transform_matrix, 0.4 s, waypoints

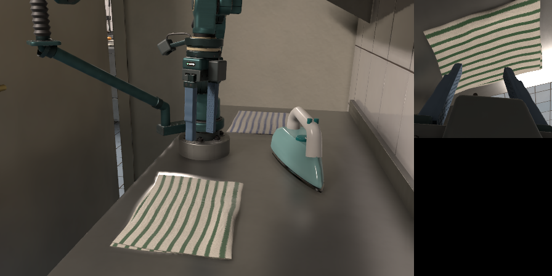R 281 -187 168, 1 -5 -100, 43 -90 5, 61. Camera 867 -557 379, -80 52 -31, 55 84 0
matrix: 0.905 0.426 0.011 0.281 0.426 -0.904 -0.045 -0.187 -0.009 0.046 -0.999 0.168; gripper: 0.061

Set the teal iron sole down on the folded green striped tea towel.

matrix: 0.991 -0.103 0.084 0.329 -0.096 -0.992 -0.077 -0.030 0.091 0.068 -0.993 0.183; gripper: 0.057
